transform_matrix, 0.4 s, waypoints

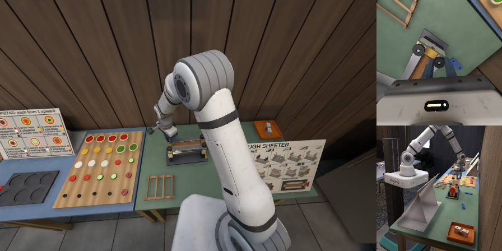R 429 364 151, 0 0 -100, 54 84 0, 27. Base. Camera -1 166 810, 64 13 -76, 20 -98 0
matrix: -0.840 0.542 0.000 0.429 0.542 0.840 0.001 0.364 0.000 0.000 -1.000 0.151; gripper: 0.027
base: 0.000 0.000 0.000

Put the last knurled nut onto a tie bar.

matrix: -0.012 1.000 -0.001 0.429 1.000 0.012 0.009 0.364 0.009 -0.001 -1.000 0.151; gripper: 0.000
